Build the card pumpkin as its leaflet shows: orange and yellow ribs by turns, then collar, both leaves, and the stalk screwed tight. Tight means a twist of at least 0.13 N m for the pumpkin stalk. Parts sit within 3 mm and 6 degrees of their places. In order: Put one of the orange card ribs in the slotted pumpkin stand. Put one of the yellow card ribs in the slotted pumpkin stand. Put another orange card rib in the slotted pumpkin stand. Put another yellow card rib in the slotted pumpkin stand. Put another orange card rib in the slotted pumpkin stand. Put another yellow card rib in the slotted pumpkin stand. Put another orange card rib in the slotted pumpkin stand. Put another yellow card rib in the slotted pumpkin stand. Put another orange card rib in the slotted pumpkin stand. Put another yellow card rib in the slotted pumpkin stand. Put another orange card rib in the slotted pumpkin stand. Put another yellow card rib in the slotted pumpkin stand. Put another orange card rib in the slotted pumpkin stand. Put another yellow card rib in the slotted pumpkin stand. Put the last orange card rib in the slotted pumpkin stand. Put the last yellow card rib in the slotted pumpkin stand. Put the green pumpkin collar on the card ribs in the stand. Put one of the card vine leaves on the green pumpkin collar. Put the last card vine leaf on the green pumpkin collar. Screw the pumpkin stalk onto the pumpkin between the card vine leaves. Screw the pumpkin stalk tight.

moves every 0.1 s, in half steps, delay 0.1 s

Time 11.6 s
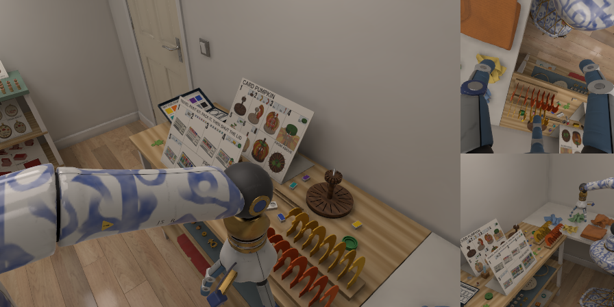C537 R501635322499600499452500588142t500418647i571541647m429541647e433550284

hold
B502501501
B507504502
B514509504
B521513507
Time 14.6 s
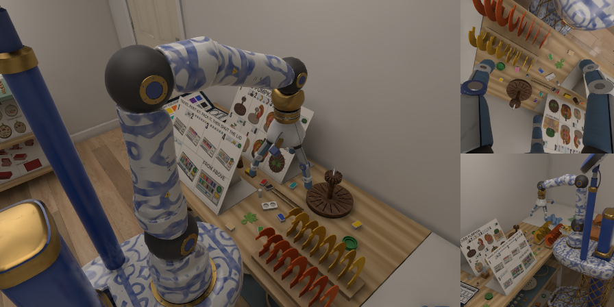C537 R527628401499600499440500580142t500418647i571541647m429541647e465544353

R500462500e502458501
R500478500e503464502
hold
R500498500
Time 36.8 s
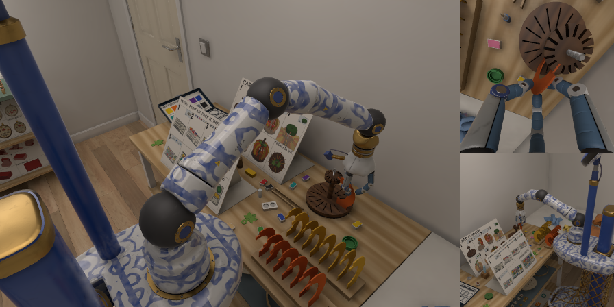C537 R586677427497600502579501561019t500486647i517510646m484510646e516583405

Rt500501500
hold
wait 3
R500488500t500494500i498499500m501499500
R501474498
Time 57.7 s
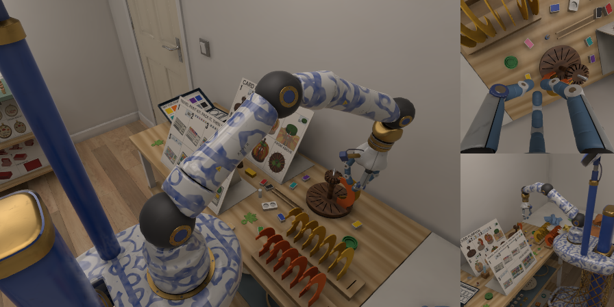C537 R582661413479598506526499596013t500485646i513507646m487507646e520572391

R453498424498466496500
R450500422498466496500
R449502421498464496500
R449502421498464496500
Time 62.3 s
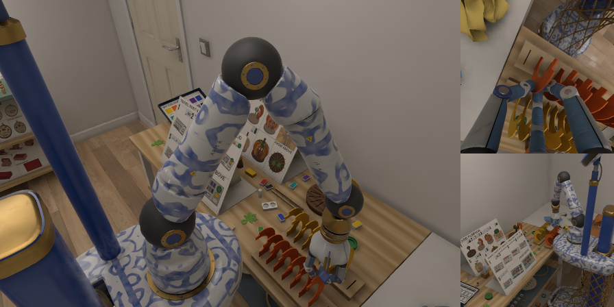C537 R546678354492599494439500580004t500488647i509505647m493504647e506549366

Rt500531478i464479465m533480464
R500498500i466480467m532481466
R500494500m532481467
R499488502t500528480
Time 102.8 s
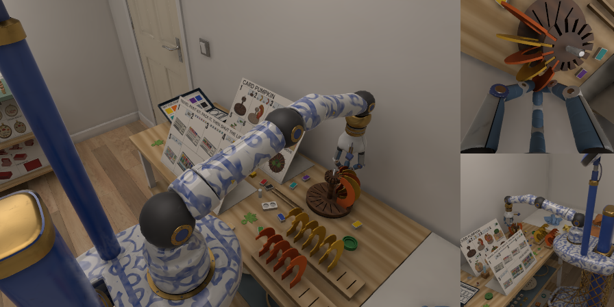C537 R591677453499600501439498580008t500487645i509507645m491506644e526602404

Rt500498500m497501501
Rt500499501i502500501m498501501
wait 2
R500496500
R500490500
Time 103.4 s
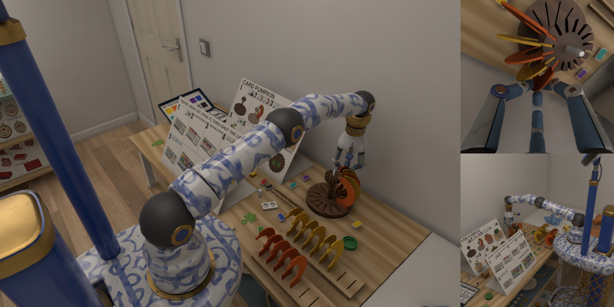C537 R591677453499600501439498580014t500485647i513508646m487508646e526602404

R500476500
R499462502
R499442502
R499430494
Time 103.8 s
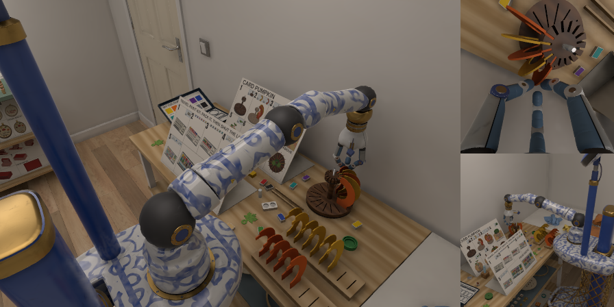C537 R591672453499600501439498580014t500485647i513508646m487508646e526600404

R492446467
R481472437e469392475
R471486417
R463492404497500500500
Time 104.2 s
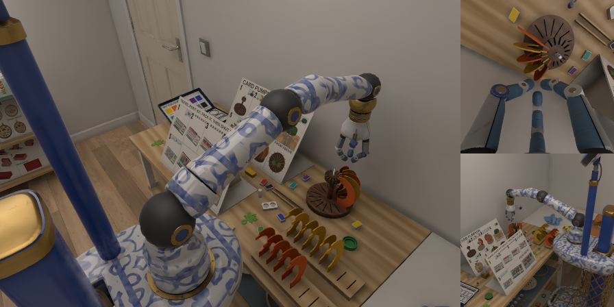C537 R589661446499600502439498579014t500485647i513507646m487508646e522585400

R462496399
R465496398
R467500402
R468506405
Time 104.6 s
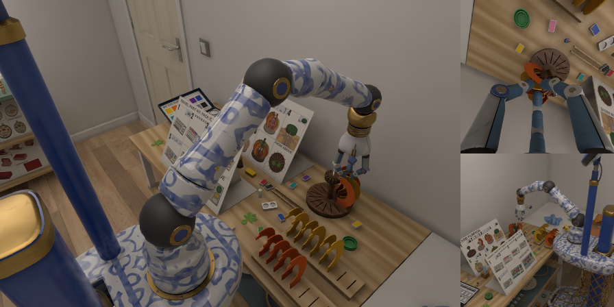C537 R581660425499600501439499579014t500485647i513507646m487508646e514565390

R466506404
R465504398497500500500
R465500398
R469496403
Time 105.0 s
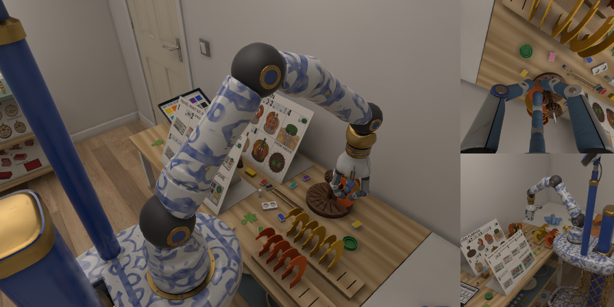C537 R574661403500600501439499580014t500485647i513507646m487508646e509554379

R471498410496500502500
R474502417
R478514438
R485530459
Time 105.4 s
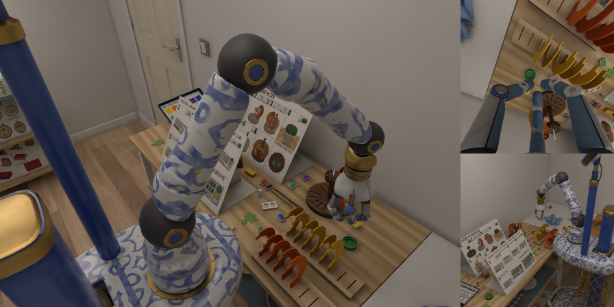C537 R567661383499600499439500579014t500485647i513507646m487508646e504548370

R492534480
R496526492
R497514498e505506511
hold
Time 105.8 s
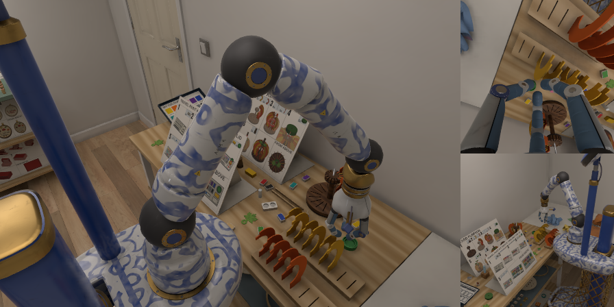C537 R565667377499600499439500579014t500485647i513507646m487508646e506549368

hold
hold
hold
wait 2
R496514505t500497499i502501500m497501500
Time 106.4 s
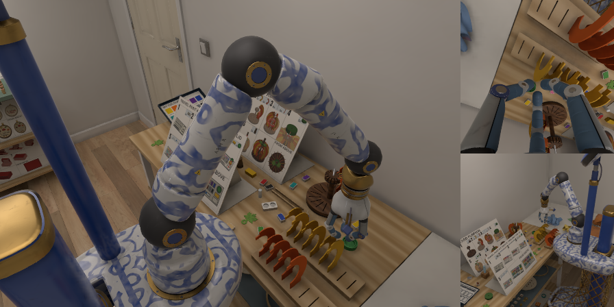C537 R565668377499600499439500580014t500485647i513507646m487508646e506550369

R494530508503500500500
R495536506t500498500
R499534502
R500528500
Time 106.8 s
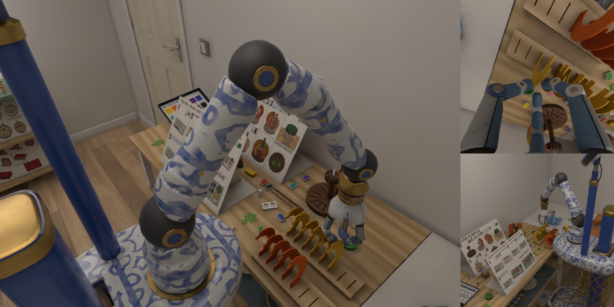C537 R564674378499600500439499579019t500483646i515508646m485509646e509551370

R498522499
R500516497
R501508498
R500504500
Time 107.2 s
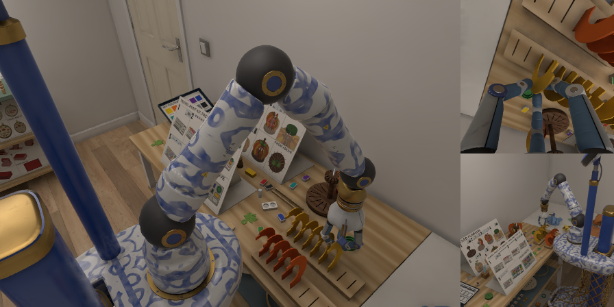C537 R564678378499600500439499580019t500483647i515508646m484509646e512554371

hold
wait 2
Rt500505500i496498500m504498500
hold
Rt500505500i496498500
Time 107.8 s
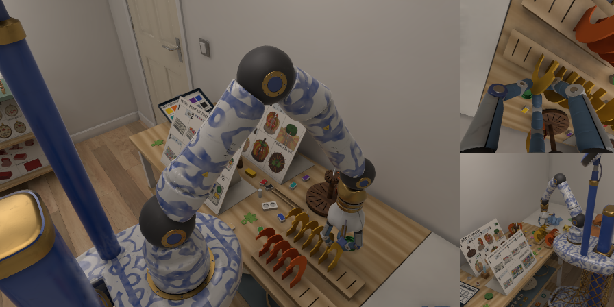C537 R564679378499600500439499580018t500484647i514508647m485509646e512554371

Rt500505500i496498500m504498500
Rt500505500i496498500m504498500
Rt500501500i496497500m504498500
Ri497498500m504497500
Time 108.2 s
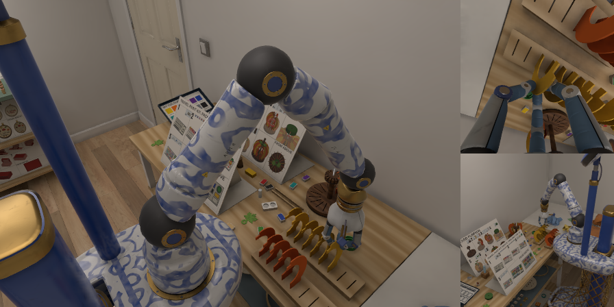C537 R564679378499600500439499580007t500489647i510506647m489506647e512554371

Ri500500499m504497500
Rm504497500
Rt500507497i493495496m506496496
Rt500519489i478487485m520488484
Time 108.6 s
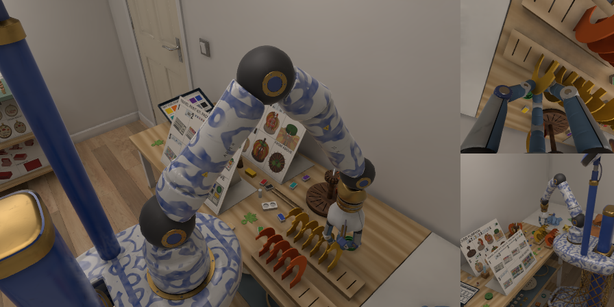C537 R564679378499600500439499580004t500488647i508505647m493505647e512554371

Rt500528481i467481472m531482471
Rt500530478i466480466m533480466
R500496500i467480467
R500492500t500528480m532481467
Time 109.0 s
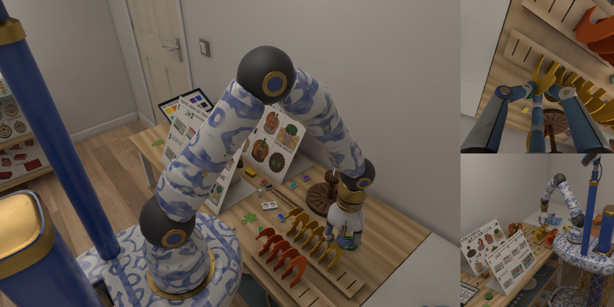C537 R564679378499600500439499580000t500491646i505504645m495503645e512554371

R500480500
R500466497
R501448498
R502432501
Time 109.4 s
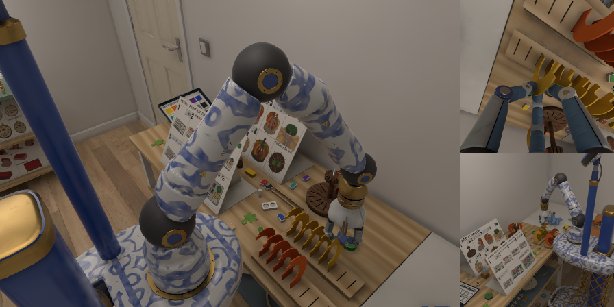C537 R564674378499600500439499579000t500492646i505504645m495503645e509552370

R502418501
R501410498
R504410505499498502500
R506410519
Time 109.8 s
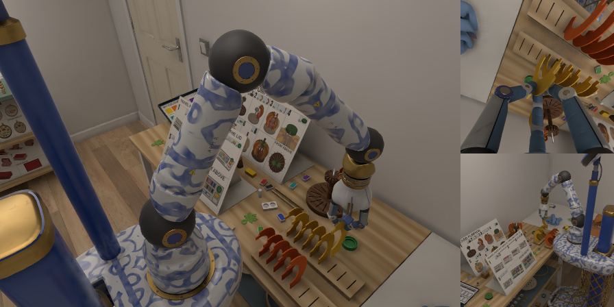C537 R564657378500600500439500580000t500492646i505504645m495503645e500545367

R511424543500494500500
R517452572501490498500
R523478591501488498500
R524492596503488500500
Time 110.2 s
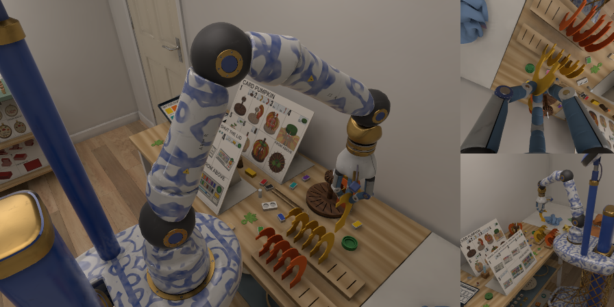C537 R566641387500600500436500577000t500492646i505504645m495503645e495543367

R524498594503488500500
R525498592502488497500e526528543
R528496592502488497500e524530545
R526492590504486498500
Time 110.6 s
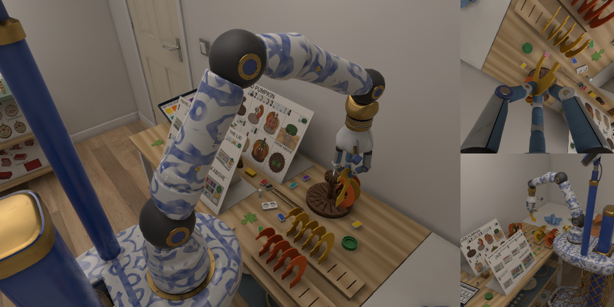C537 R572640408501600501429500570000t500492646i505504645m495503645e501549376

R526492590505486496500
R526494593505488496500
R525498595504488498500
R527500596502488497500
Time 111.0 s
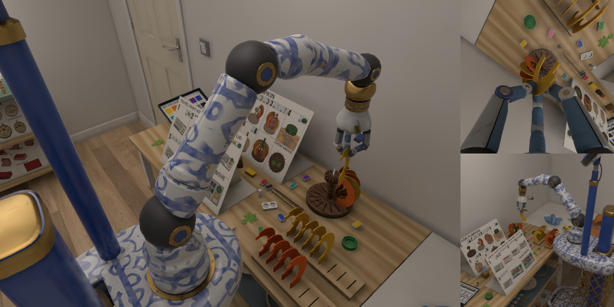C537 R578638429502600503422499563000t500492646i505504645m495503645e508557385

R528498594502488497500
R527496596504488498500
R524516579504490498500
R519552556501492498500
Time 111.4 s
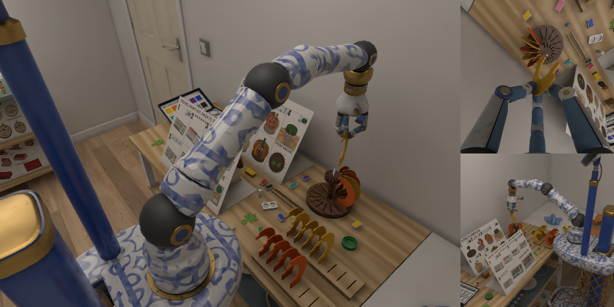C537 R583637450502600505417500555000t500492646i505504645m495503645e517573397

R511578533499496502500
R506590512496498502500
R503590500496500502500
R498584496496500502500
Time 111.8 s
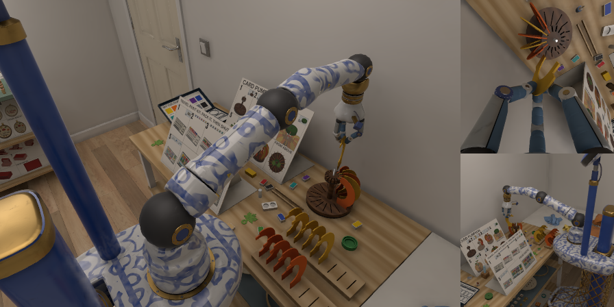C537 R586653458501600503415500552000t500492646i505504645m495503645e522590404

R499574494495500504500
R501556496495500504500
R500540497496500502500
R500528500
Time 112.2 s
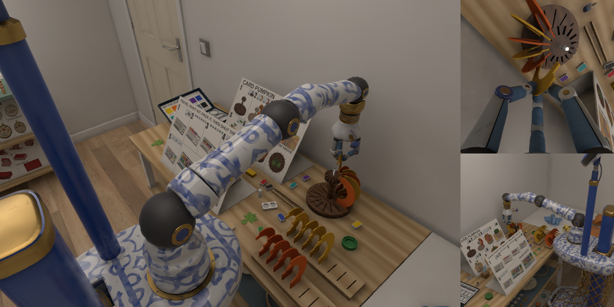C537 R586669457498600499415499552000t500492646i505504645m495503645e524598405

R500516500
R501506498
hold
R500500500
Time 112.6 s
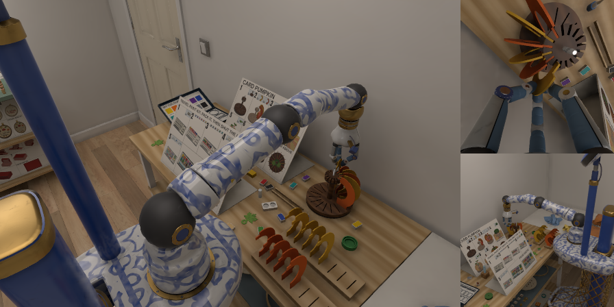C537 R586673457498600498415499552000t500492646i505504645m495503645e524601406

hold
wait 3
R496502499500498500500
R493506500502496501500
hold
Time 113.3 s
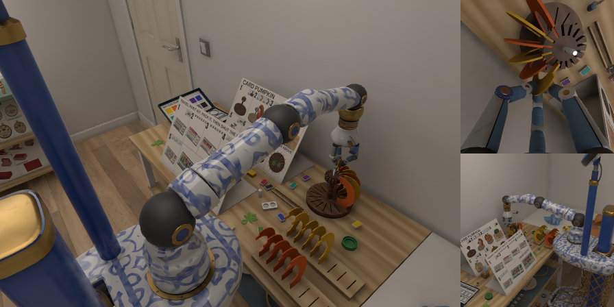C537 R585674457498600498414499552000t500492646i505504645m495503645e524600406

hold
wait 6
R501500498
R501500498503500500500
hold
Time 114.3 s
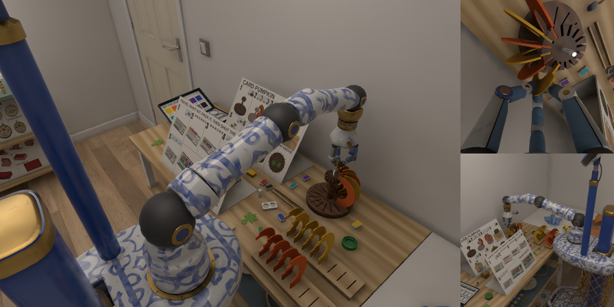C537 R585674457498600499414499551000t500492646i505504645m495503645e524599405

R500498500500500500500
hold
hold
hold
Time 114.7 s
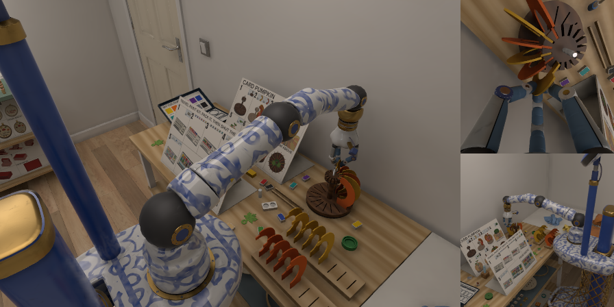C537 R585674457498600500414498550000t500492646i505504645m495503645e524598405

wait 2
R500502500
R500504500
R500504500
R500504500
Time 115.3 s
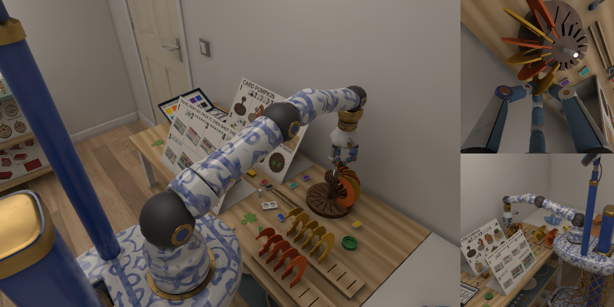C537 R585675457498600500414498550000t500492646i505504645m495503645e524599405

R500504500
R500506500
R500508500
hold
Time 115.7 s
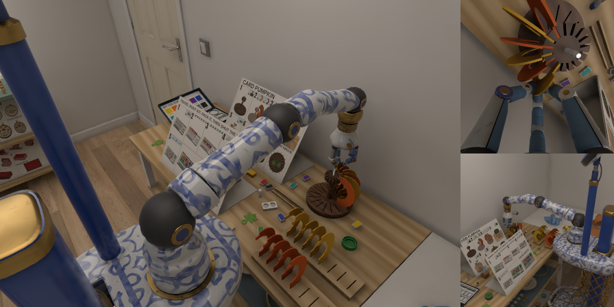C537 R585676457498600500414498550000t500492646i505504645m495503645e524599405

hold
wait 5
R499500502t500515491i482489486m518489486
R496500502t500501500i499500500m501500500
Rt500499500i501500500m499500500
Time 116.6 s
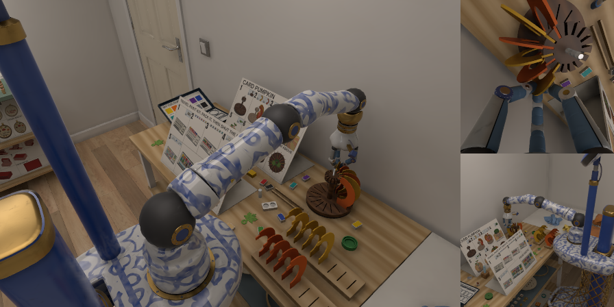C537 R585677457498600500414498550000t500491646i505504645m495503645e524600405

Rt500499500i501501500m499501500
Rt500499499i501501499m499501499
Rt500499499i502501499m499501499
Rt500497499i502501500m498501500
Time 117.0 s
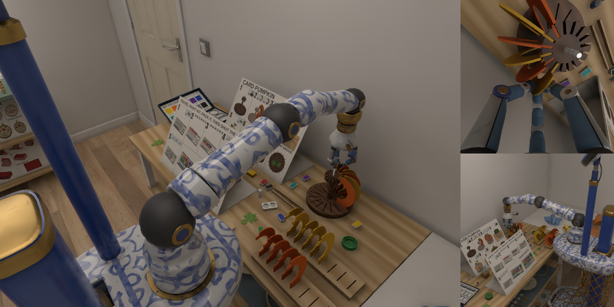C537 R585677457498600500414498550004t500488646i507505645m492505646e524599406

Ri502501500m498501500
hold
Ri503501500m497502500
Rt500500501i503501501m497502501
Ri503501501m497501501
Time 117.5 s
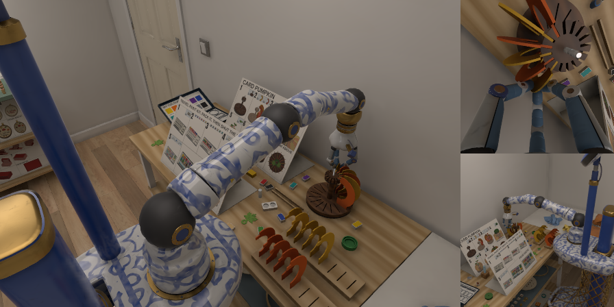C537 R584677457498600500414498550009t500485646i509506645m490506646e524599406

Ri503501501m498501501
hold
hold
R500496500
R501490498t500499500m499500500
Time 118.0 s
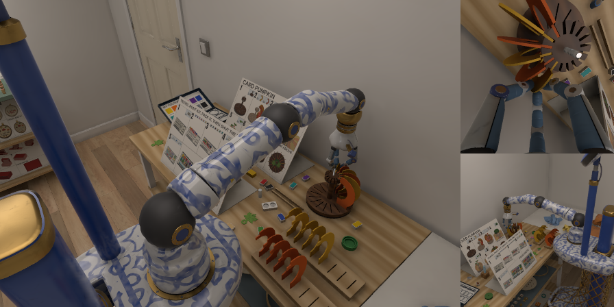C537 R584677457498600500414498550014t500485647i513507646m487508647e524599406

R500476497
R498460496
R498444496
R497434490499502502500
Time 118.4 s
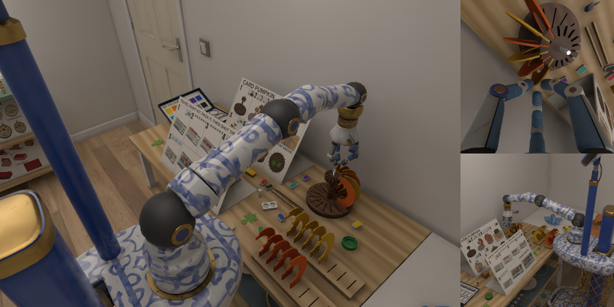C537 R584670457498600500414498550015t500484647i513508646m487508647e523596405

R483448463497506500500
R468468432497508500500e463388469
R456482414499510502500
R451494410498512503500
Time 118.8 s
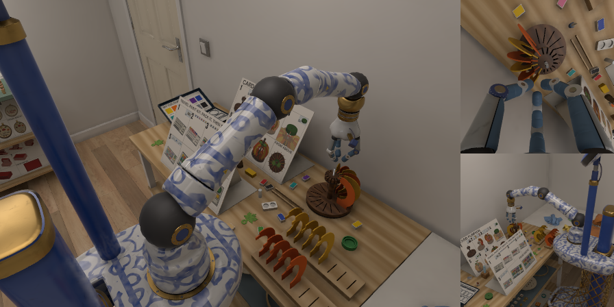C537 R580660446498600499416499554015t500484647i513508646m487508647e519580400

R452498409496512502500
R451498410496510502500
R450498412496510502500
R449496414496510502500
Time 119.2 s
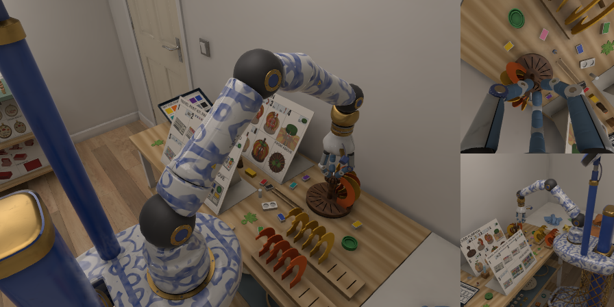C537 R569660427497600498421499561015t500484647i513508646m487508647e510562390

R449496414496510502500
R450498412495512504500
R453500412496512505500
R454504410498510503500
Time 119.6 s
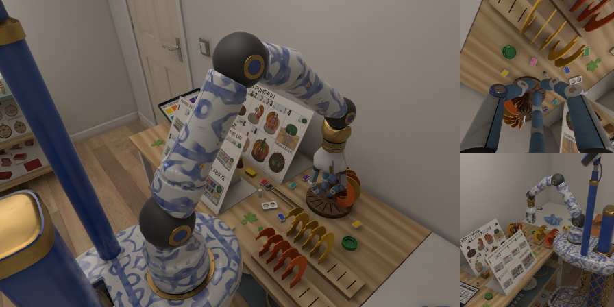C537 R558659407496600496427499568015t500484647i513508646m487508647e502551380

R457504410496510502500
R457504412496512502500
R453504412498512503500
R448504408498510503500
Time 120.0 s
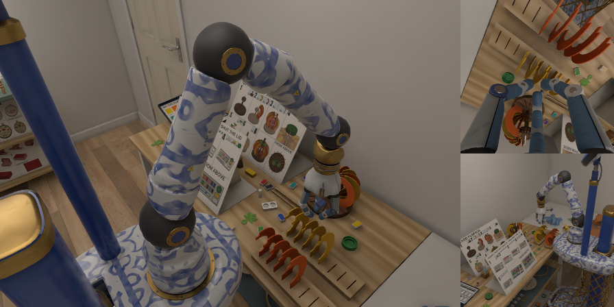C537 R548661387494600496433500574015t500484647i513508646m487508647e495544371

R450504415496510502500
R459508426496508502500
R474520444498506503500
R486530465498504503500
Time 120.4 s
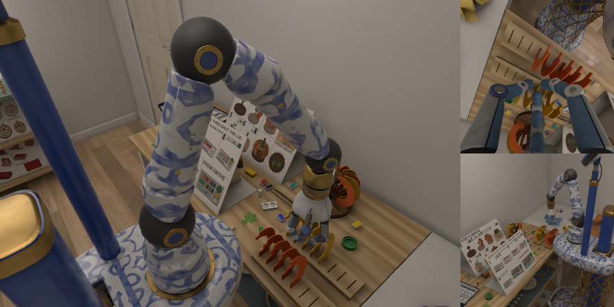C537 R538662369493600495438500578015t500484647i513508646m487508647e488540363

R495530484e519510514
R499524494
R500514500
hold
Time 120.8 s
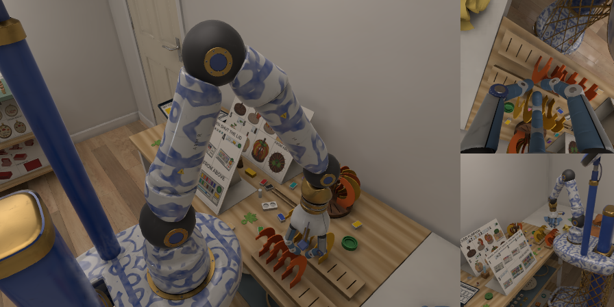C537 R537668366492599494439500579015t500484647i513508646m487508647e492541364

hold
hold
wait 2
R500500500500502500500
hold
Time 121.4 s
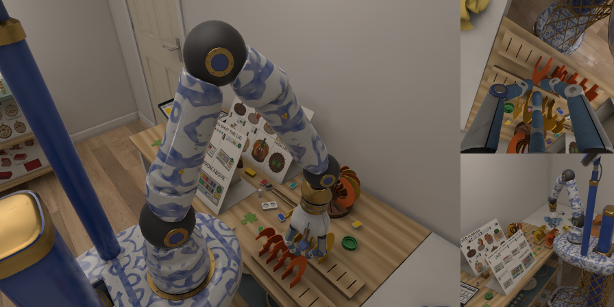C537 R537668366492599494439500579015t500484647i513508646m487508647e492542365

hold
R499512504t500498500i502501500m498501500
R499524509
R500530507
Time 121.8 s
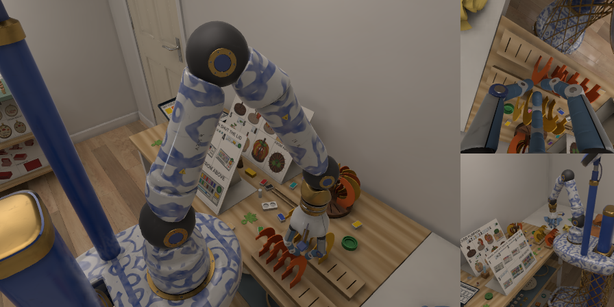C537 R537670367492599494440500580016t500483647i514508646m486508647e493542365

R500532503
R500526500
R501520498
R501516498
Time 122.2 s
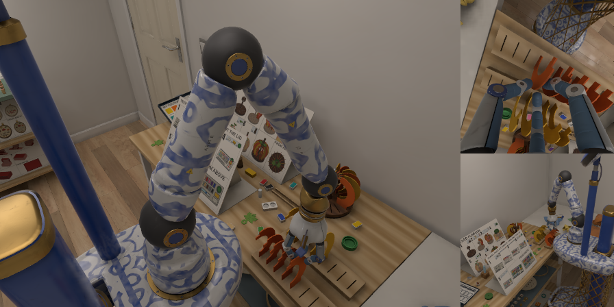C537 R537677367491599494440500580019t500482647i515509646m485509647e499545367

R500510500
R500504500
hold
hold
Rt500503500i498499500m503499500
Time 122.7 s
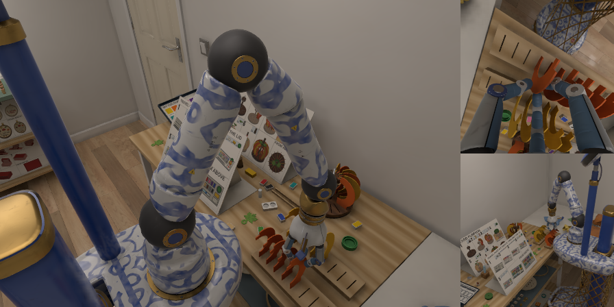C537 R537679367492599494440500580019t500482647i515509646m485509647e501546368

Rt500505500i496498500m505498500
Rt500505500
Rt500505500i496498500m505497500
Rt500505500i496498500m505497500
Rt500505500i496498500m505497500
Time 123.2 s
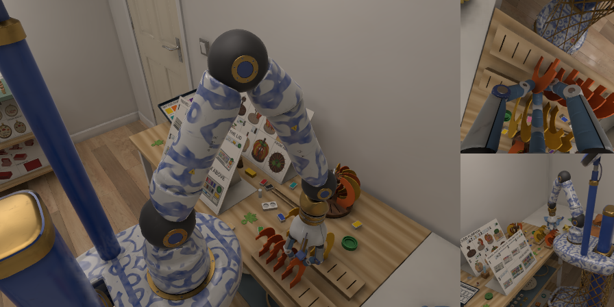C537 R537679367492599494440500580009t500488647i512507646m489507647e501546368

Rt500501500i496497500m505497500
Rt500506497i494496496m507495495
Rt500517490i480488486m521487484
Rt500528480i470482472m530481470
